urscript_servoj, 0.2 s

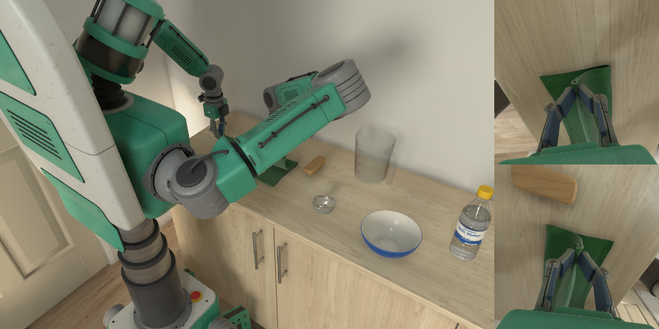R joints 112 24 55 103 -75 -61 -24, 490 -149 74, 1 0 -100, -100 -4 -1, 8. L joints 128 5 34 103 -48 -41 -29, 476 112 75, 1 0 -100, 100 4 1, 6. Torso joints 210. Base. Camera -370 -771 837, 60 54 -60, 63 -77 -7
servoj([1.9610, 0.4235, 0.9543, 1.7953, -1.3024, -1.0726, -0.4164]) # right
rq_move(238) # right
servoj([2.2294, 0.0814, 0.5874, 1.8025, -0.8381, -0.7108, -0.5083]) # left
rq_move(242) # left
set_torso([0.210])
set_base([0.000, 0.000, 0.0000])

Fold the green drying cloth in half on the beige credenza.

servoj([1.9521, 0.4256, 0.9168, 1.8645, -1.3483, -1.0195, -0.3490]) # right
rq_move(239) # right
servoj([2.2214, 0.0453, 0.5533, 1.8657, -0.8631, -0.6275, -0.4509]) # left
rq_move(246) # left
